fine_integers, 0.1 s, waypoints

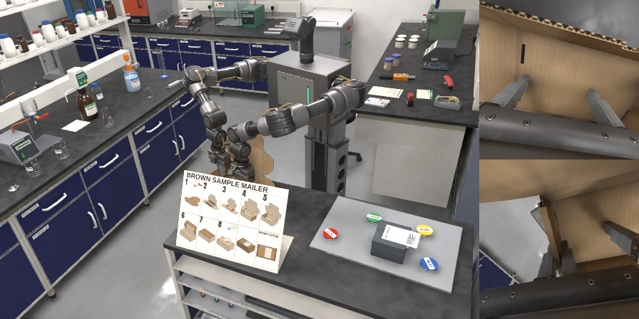R 493 -154 927, 1 0 -100, -2 100 0, 9. L 481 -11 905, 0 0 -100, 2 -100 0, 99. Base. Camera 1415 1117 1995, -53 -65 -54, -73 68 -9
49255,-15435,92737,-329,31340,-34,913,48144,-1068,90483,-31413,-340,-8,9908,0,0,0

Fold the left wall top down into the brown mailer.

48833,-15452,92607,-323,32799,-16,892,48095,-1024,89681,-31391,-415,-49,9921,3,-2,-7
